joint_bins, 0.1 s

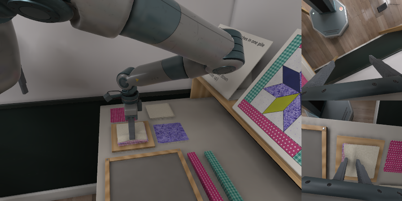R joints 57 50 -102 115 -128 68 -32, 424 -261 37, 0 0 -100, 96 29 0, 31. L joints 26 43 -34 128 56 -115 55, 443 277 193, 0 0 -100, 0 100 0, 128. Torso joints 855. Base. Camera -222 -438 598, 85 13 -51, 15 -99 1

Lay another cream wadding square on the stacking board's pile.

128 128 128 128 128 128 128 71 128 128 128 128 128 128 128 255 128 128 128 128
